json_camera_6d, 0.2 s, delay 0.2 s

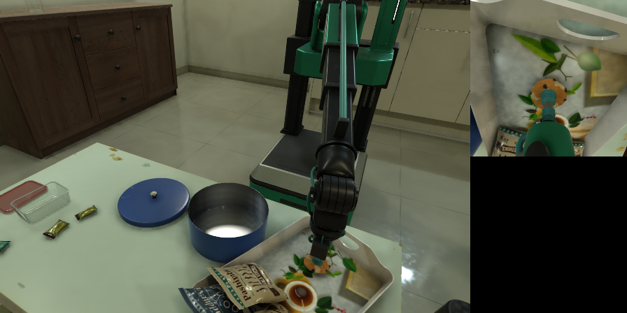R 185 236 641, -2 85 52, 89 25 -38, 0. Camera 548, 2 -85 -52
{"arm": {"position": [0.185, 0.236, 0.641], "rotation": [0.455, -0.458, 0.763, 0.890, 0.254, -0.378], "gripper": 0.000}}

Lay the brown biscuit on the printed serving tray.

{"arm": {"position": [0.185, 0.241, 0.642], "rotation": [0.455, -0.458, 0.764, 0.890, 0.254, -0.379], "gripper": 0.000}}
